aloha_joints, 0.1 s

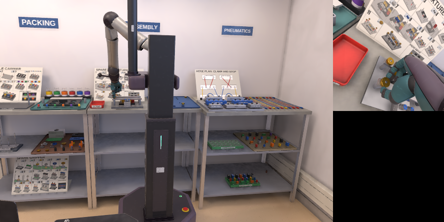R joints -71 56 -26 113 75 -12 -13, 419 286 87, 0 0 -100, 100 -8 0, 13, tips 16 27 123, 16 67 124, 6 44 74, -10 40 66, -21 39 59. Torso joints 837. Base. Camera -1489 188 472, 96 -15 -25, -15 -99 3
[-1.245, 0.970, -0.459, 1.966, 1.313, -0.202, -0.226, 0.14, 0.016, 0.027, 0.123, 0.016, 0.067, 0.124, 0.006, 0.044, 0.074, -0.010, 0.040, 0.066, -0.021, 0.039, 0.059, 0.837, 0.000, 0.000, 0.000]

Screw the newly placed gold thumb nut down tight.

[-1.059, 0.913, -0.281, 2.007, 0.889, -0.321, -0.072, 0.21, 0.015, 0.022, 0.124, 0.015, 0.072, 0.126, 0.006, 0.044, 0.074, -0.010, 0.040, 0.067, -0.021, 0.039, 0.060, 0.837, 0.000, 0.000, 0.000]
